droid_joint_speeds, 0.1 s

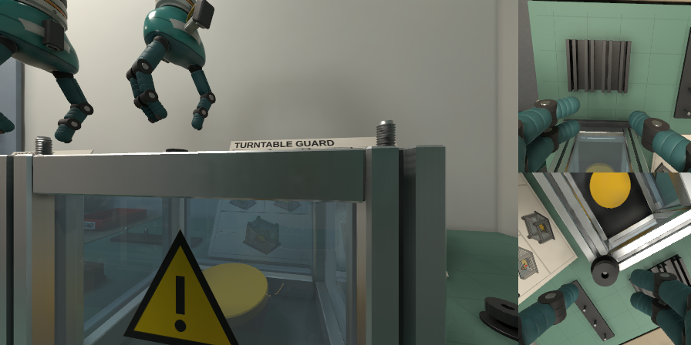R joints 145 39 -94 77 -54 92 119, 481 14 264, 0 -1 -100, -59 81 -1, 46, tips 0 -32 145, 12 31 146, -12 31 146. L joints 131 69 -84 94 -65 98 26, 498 193 237, -1 0 -100, 88 -47 -1, 43, tips 0 31 145, 12 -30 146, -12 -30 146. Torso joints 420. Base. Head -17 0. Camera 187 -27 175, 96 -30 0, -30 -96 0

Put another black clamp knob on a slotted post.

[-0.01, -0.05, 0.00, -0.09, 0.00, 0.03, -0.03, 0.63, 0.000, 0.000, 0.000, 0.000, 0.000, 0.000, 0.000, 0.000, 0.000, -0.02, 0.01, -0.01, -0.02, 0.00, -0.01, 0.00, 0.65, 0.000, 0.000, 0.000, 0.000, 0.000, 0.000, 0.000, 0.000, 0.000, 0.000, -0.002, 0.019, -0.02, 0.00, 0.00]
